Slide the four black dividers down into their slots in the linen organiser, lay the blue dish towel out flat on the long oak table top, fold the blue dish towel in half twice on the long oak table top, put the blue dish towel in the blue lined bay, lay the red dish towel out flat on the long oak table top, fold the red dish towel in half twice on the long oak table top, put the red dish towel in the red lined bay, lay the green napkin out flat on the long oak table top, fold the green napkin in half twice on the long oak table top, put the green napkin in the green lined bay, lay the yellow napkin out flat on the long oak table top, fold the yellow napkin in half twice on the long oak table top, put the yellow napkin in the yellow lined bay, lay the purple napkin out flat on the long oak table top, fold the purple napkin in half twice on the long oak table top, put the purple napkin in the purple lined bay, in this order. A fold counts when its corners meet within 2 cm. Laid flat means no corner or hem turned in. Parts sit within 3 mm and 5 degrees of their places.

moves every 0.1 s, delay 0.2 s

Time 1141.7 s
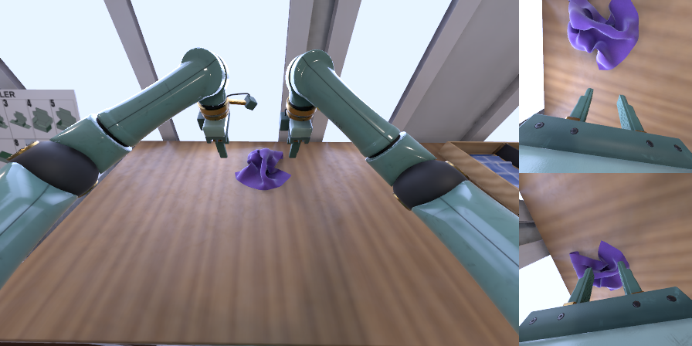C542 R526575359499597525500525403044e573553300 L476574358500597525501525403044e425544300 E500542

hold
hold
hold
hold
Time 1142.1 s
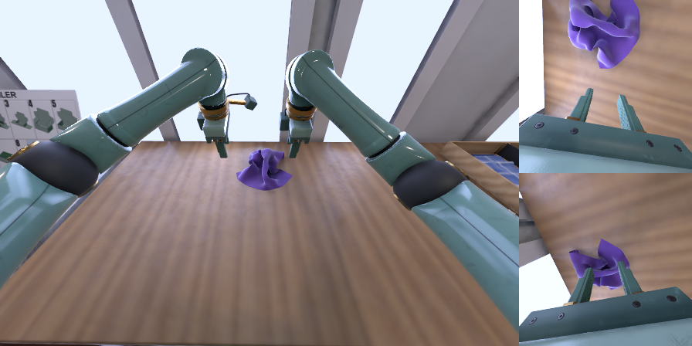C542 R526575359499597525500525403044e573553300 L476574358500597525501525403044e424544300 E500542

hold
R501502500500499500460 L501502500500502500460
R501506501499497499460 L502506502499505501460
R502512503499494499460 L503512505499508502461
R502516505499492498489 L503518507499511502500
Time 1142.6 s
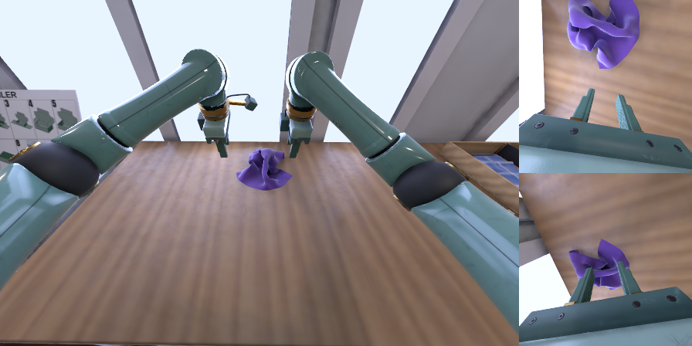C542 R526576359499597525502525403026e573554300 L477575358500597524499524403023e424545300 E500542

R502518506498491498500 L504520509498513503500
R501519507498491498500 L505521509498514503500
R502519507498491498500 L505521509499514503500
R502520506498491498500 L504522509499514503500
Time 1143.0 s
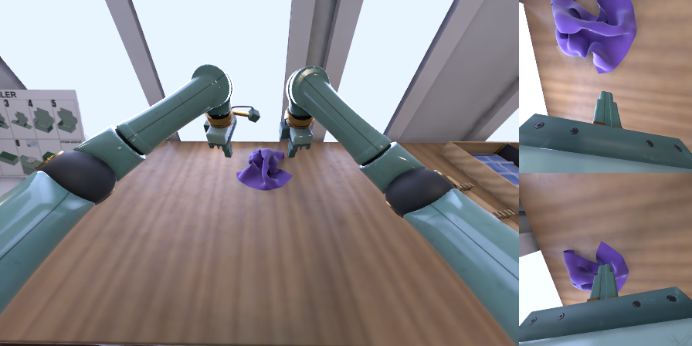C542 R527583361499598522514522403000e571558299 L478583362500598521481521404000e429549300 E500542

R501520506498490498500 L504521509498514503500
R502520506499490498500 L505521509498514502500
R502521506499491498500 L505520509499514502500
R501521506498491498500 L505520510499514503500
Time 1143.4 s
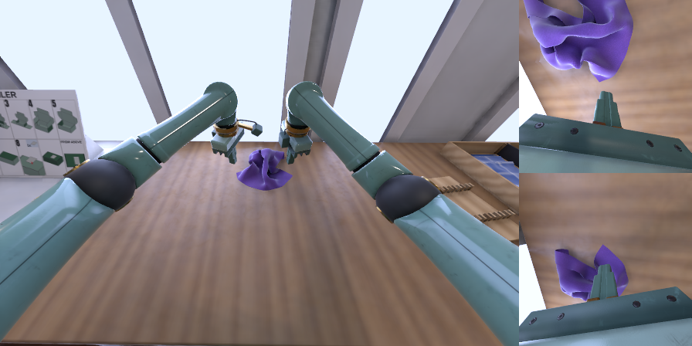C542 R528593365499598518529518406000e568561298 L480593366500598518460516410000e435553300 E500542

R501519507498491498500 L505520509499513503500
R502517507499492498500 L505518508499512503500
R502512504500494499500 L503513506500509502500
R501507502500496500500 L502508504500506501500
